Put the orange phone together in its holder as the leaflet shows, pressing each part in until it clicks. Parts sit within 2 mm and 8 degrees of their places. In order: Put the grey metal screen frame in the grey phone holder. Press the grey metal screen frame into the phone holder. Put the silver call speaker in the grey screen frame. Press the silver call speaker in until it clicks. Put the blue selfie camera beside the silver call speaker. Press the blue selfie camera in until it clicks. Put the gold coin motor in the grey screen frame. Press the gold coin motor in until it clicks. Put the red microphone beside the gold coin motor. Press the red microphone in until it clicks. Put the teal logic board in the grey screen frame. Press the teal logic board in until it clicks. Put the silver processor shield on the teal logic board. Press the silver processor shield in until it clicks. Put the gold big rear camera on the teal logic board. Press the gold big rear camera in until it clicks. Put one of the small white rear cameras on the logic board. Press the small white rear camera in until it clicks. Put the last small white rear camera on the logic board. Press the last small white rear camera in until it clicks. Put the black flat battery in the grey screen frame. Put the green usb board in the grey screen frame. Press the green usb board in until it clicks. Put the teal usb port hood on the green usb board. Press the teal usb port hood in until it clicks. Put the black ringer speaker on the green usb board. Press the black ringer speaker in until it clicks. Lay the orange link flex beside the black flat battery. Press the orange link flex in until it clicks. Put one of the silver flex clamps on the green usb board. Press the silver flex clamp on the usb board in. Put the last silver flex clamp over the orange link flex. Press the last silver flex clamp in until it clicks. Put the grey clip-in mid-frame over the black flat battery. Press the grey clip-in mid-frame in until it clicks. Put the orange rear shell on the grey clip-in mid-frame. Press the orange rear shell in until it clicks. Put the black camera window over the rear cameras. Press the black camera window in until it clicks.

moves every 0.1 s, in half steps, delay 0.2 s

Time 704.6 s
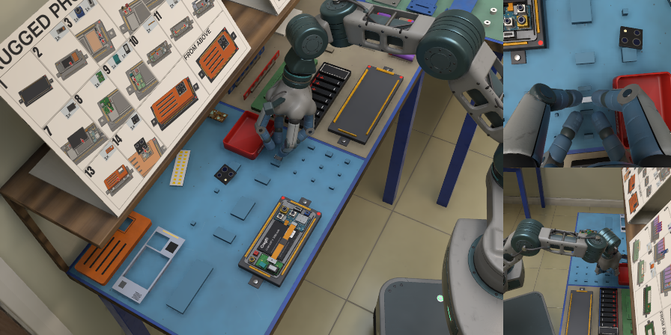C554 R496756447478594472478523595024t500478658i522500658m500522657r478500658e575685444

R498512496
R500510500
R500506500t500505500i494500500m500495500r505500500e501510502
R500502500
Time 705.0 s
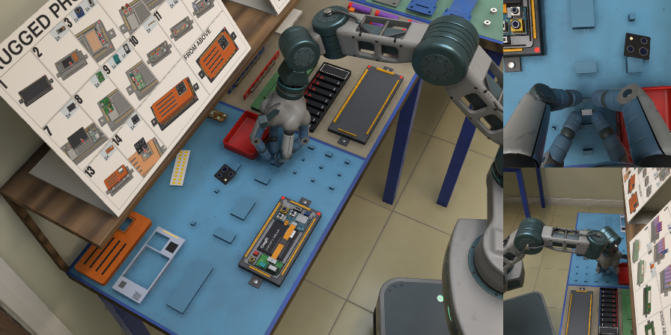C554 R495760444479594473477522595024t500478658i522500658m500522657r478500658e573686442

Rt500505500i494500500m500495500r505500500
Rt500505500i495500500m500499500r501500500
Rt500502499i496500498m500496498r504500498
Rt500502498i496500497m500494497r506500497
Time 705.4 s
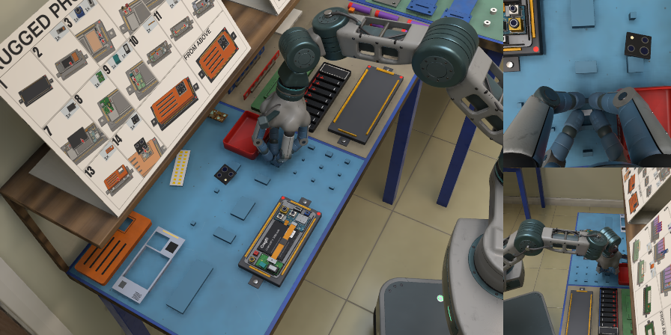C554 R495760445478594474477522595016t500483658i516500658m500519658r481500658e573687442

hold
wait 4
R500496500
R500492500
R500488500
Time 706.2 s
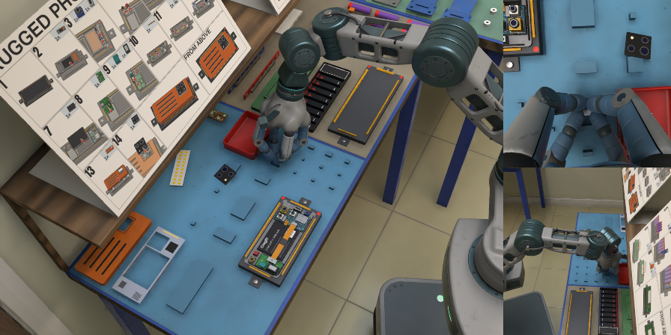C554 R495760444478594473477522595013t500486656i511500655m500519658r482500658e573687442

R499484498498502501500
R501486493492508506500
R505492485485518511500
R508496477477528518500
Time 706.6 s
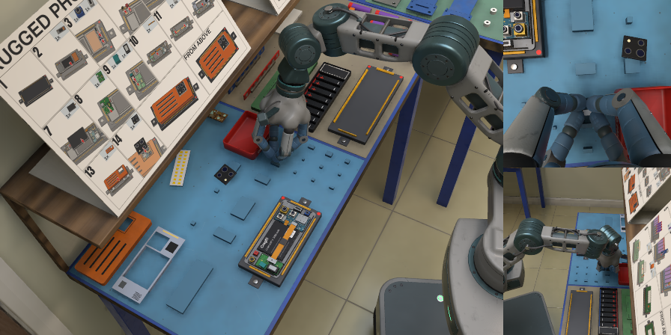C554 R494757444477593473478523595013t500486656i511500655m500519658r482500658e573686442

R508498468472534525500
R509498466470538528500
R509498466471538530500
R509502464472536531500
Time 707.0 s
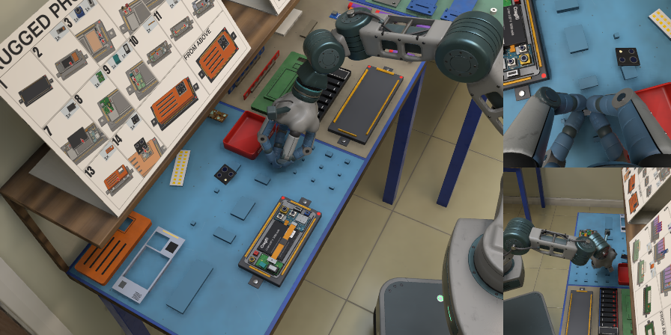C554 R495757438457583464495537593013t500486656i511500655m500518658r482500658e582683441

R509504466475536532500
R508504473480530526500e543500469
R506504482486520519500
R502510490
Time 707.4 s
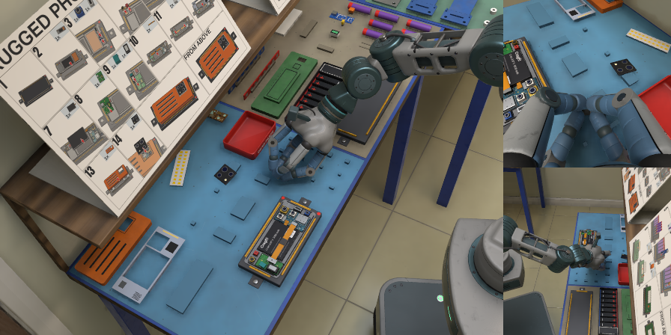C554 R496756431431564465509554583013t500486656i511500655m500518658r482500658e595680434

R500514496498502505500
R500514500
R500510500500500500500
R500506500
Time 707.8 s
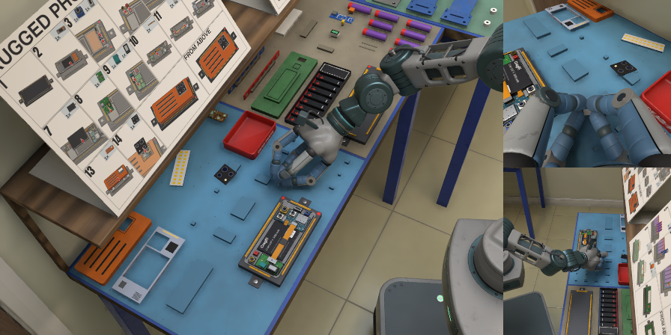C554 R497758429425557467510559580013t500486656i511500655m500518658r482500658e598681432

R500504500
R503502501
R503500503
R505500502
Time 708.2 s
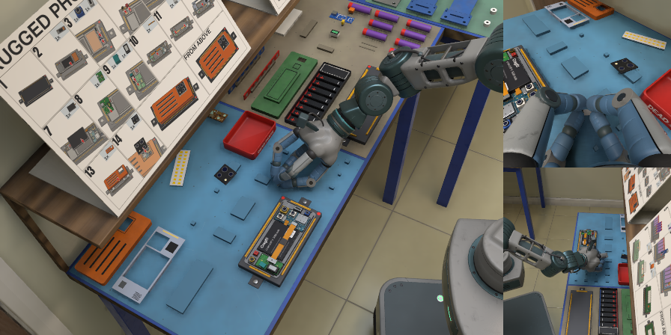C554 R497760429425558467510559580013t500486656i511500655m500518658r481500658e598682432

R505500502
R503500503
R503502503
R505500502
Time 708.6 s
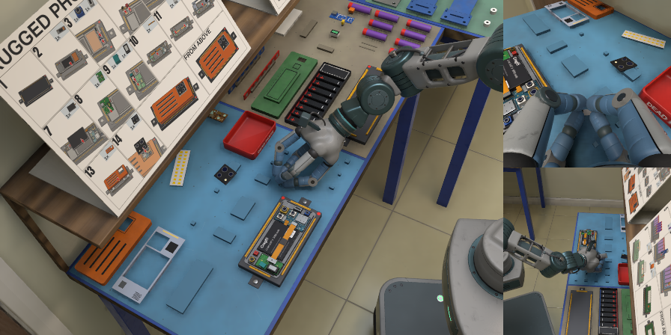C554 R498760430425558467510559580013t500486656i511500655m500518658r481500658e598682432

R505500502
R505500502
R505502502
R505502502
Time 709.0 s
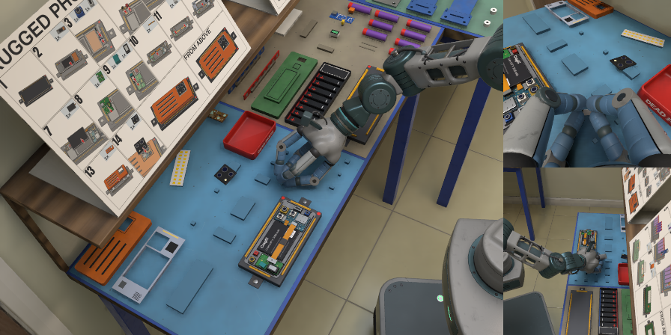C554 R499760430425558467510559580013t500486656i511500655m500518658r481500658e599682432

R503502503
R503502503
R503502503t500499500
R503500503t500497501i504500501m500498498r502500498
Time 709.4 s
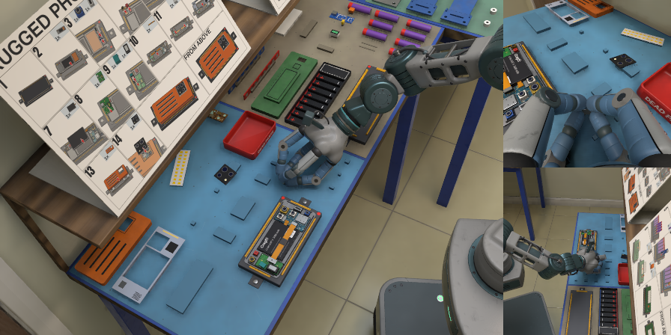C554 R499760431425557467510559580013t500486656i511500655m500518658r482500658e599682433

R501498502t500492501i510500502m500504499r496500499
R500494500t500489502i514500502m500508500r493500500
R499490498t500491501r492500500
R499486498
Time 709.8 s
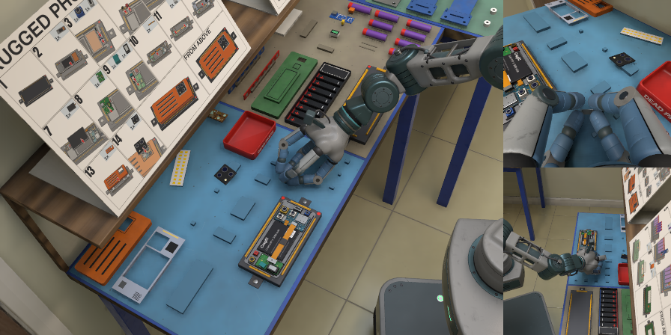C554 R500760431425558467510559580020t500481657i517500657m500520657r480500657e600682433

R500480500501500497500t500501500i499500500m500499500r501500500
R509480505507498486500t500505499i494500498m500494498r507500498
R520482511514494472500t500504500i497500500m500496500r504500500
R523482514516492467500t500502499i497500499m500496499r503500499
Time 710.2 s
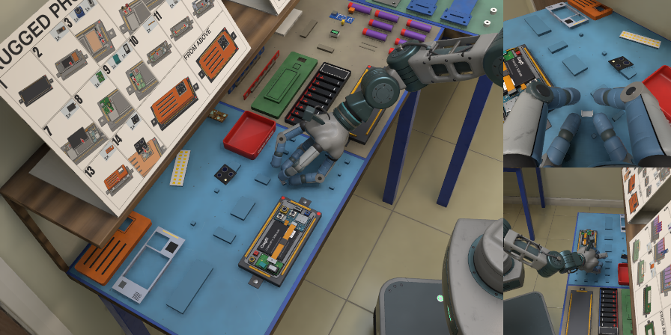C554 R500756431426559468511558581031t500475658i524500657m500525657r475500657e601680432

R523484514517494464500t500499501i502500501m500501501r498500501
R523484512517494464500t500500501i501500501m500501501r499500501
R520484511516494467500
R513490510510496478500
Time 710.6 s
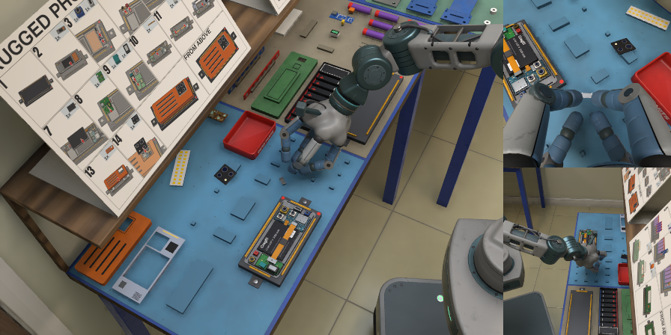C554 R506753434445579473519544588025t500478657i522500657m500521657r478500657e602675429

R505498502505498491500
hold
hold
R495500498507502486500
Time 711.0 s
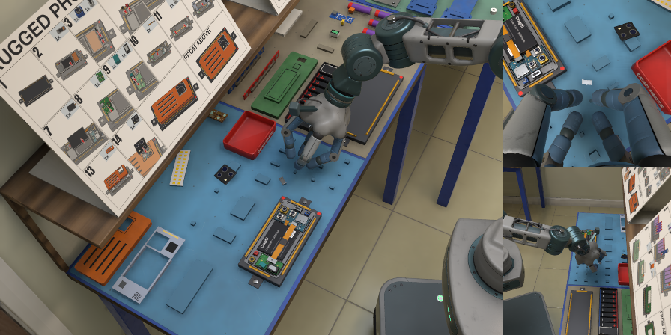C554 R509752436456587477522536591025t500478658i522500658m500522658r477500658e600673429

R491502495515502470500
R485504491524504453500e431512486
R483506490529508444500e404522480
R486506488525508452500
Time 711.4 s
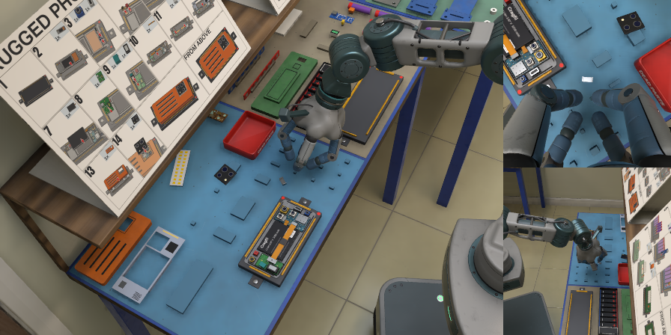C554 R508753435469594484527525593025t500478658i522500658m500522658r477500658e596673428

R491504489517504464500
R498502494509502481500
hold
hold
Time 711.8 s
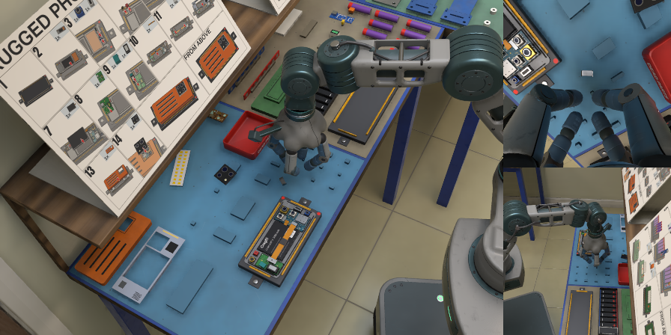C554 R506754434499600499535502594025t500478658i522500658m500522658r478500658e579677424

hold
R467512488502504499500
R438522476502508499500
R437530475
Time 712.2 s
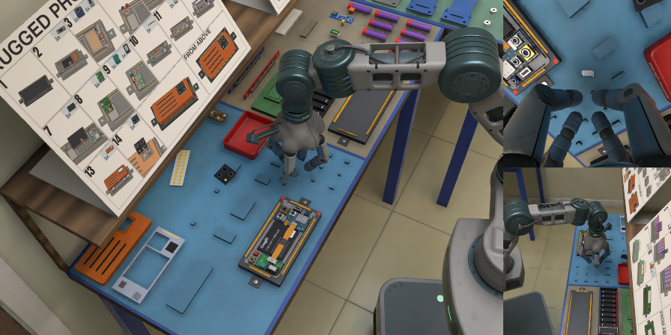C554 R506754434500600500536500593025t500478658i522500658m500522658r478500658e577677424

R458526483
R480520493
R493514499
R502508499
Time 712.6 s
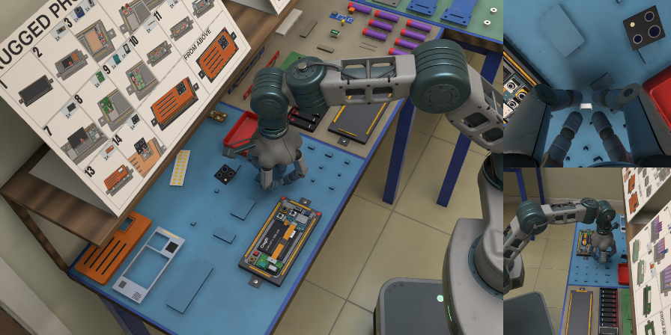C554 R494760429501600500539499592025t500478658i522500658m500522658r478500658e565682423

R502506499t500506500i495500500m500494500r505500500
hold
R502506499t500507500i495500500m500494500r505500500
Rt500505500i494500500m500494500r505500500
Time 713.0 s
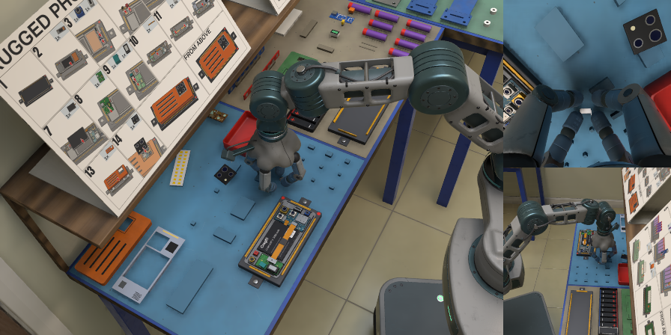C554 R494761429500600501539500592019t500481658i521500658m500520658r480500658e565683423

Rr505500500
Rt500502499m500498499r502500499
Ri496500500m500499500r503500500
Ri496500500m500499500
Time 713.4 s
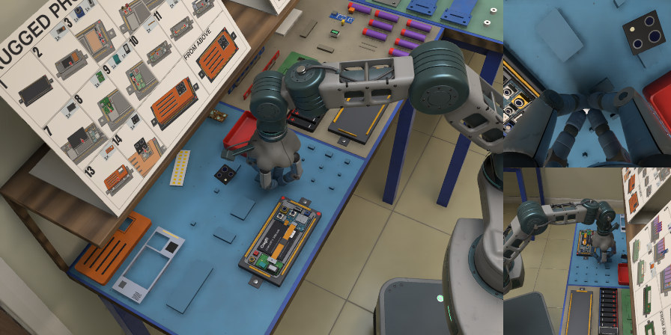C554 R494761429499600501539500592007t500487658i516500658m500513658r485500658e565683423

Ri496500499
hold
hold
Ri499500500
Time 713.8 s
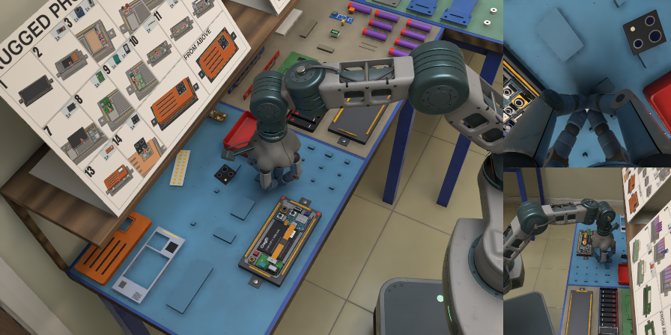C554 R494761429500600501539499592005t500488657i513500658m500512658r487500658e565683423

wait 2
R502500499
R503494501
R510482504i500500499
R524470510
R551468522
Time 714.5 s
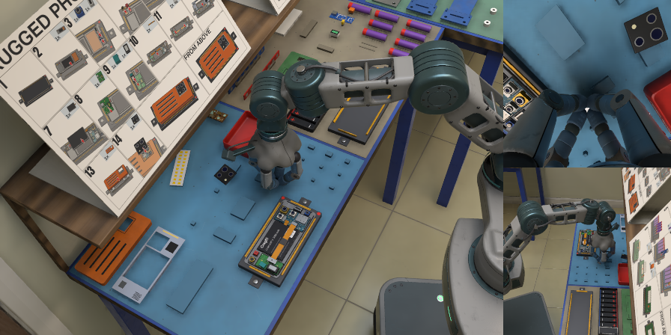C554 R494760429500600501539499592006t500488657i513500658m500513658r487500658e565683423

R570472531i499500500e568476506
R551482524e545488505
hold
hold
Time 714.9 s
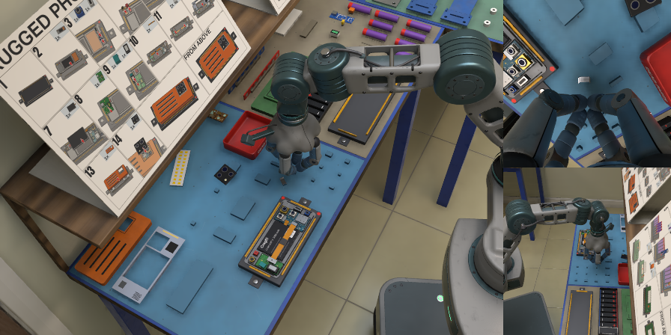C554 R506754434500600501539500592006t500488657i513500658m500513658r487500658e575678423

R500500500
R500500500499500503500t500494500i505500499m500505499r495500499
R490504496493500514500t500490500i509500499m500509499r491500499
R483506490488498527500i508500500
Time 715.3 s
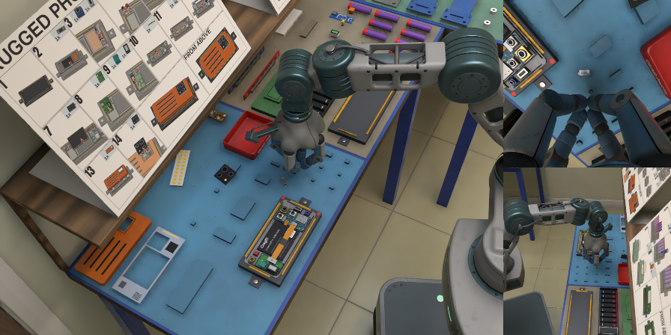C554 R506754435500600500539500592006t500487657i513500658m500513658r487500658e577678424

R482504488486498534500r495500500
R479506485485498532500t500499500
R472510486489498520500
R470514486495498509500
